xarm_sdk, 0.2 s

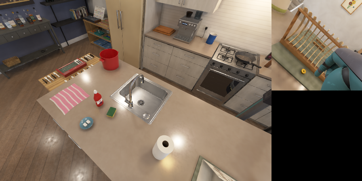R 805 -2 1130, 12 2 -99, 99 11 12, 19, tips 15 21 122, 15 74 123, 6 37 87, -9 31 79, -18 32 70. Base. Camera 1402 -955 1932, -52 -38 -76, -61 79 2
arm.set_servo_cartesian([804.9, -1.9, 1129.6, 173.2, -0.3, 96.5])
arm.set_gripper_position(171)
arm.move_thumb(15.0, 21.3, 121.9)
arm.move_index(15.3, 73.6, 122.6)
arm.move_middle(6.3, 36.5, 86.6)
arm.move_ring(-8.9, 31.3, 78.9)
arm.move_little(-17.8, 32.2, 70.2)
base.move(0.0, 0.0, 0.0)

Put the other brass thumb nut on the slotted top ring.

arm.set_servo_cartesian([843.3, -5.2, 1097.7, 172.8, 0.1, 93.0])
arm.set_gripper_position(170)
arm.move_thumb(15.6, 21.4, 121.9)
arm.move_index(15.2, 73.8, 122.6)
base.move(0.0, 0.1, 0.0)
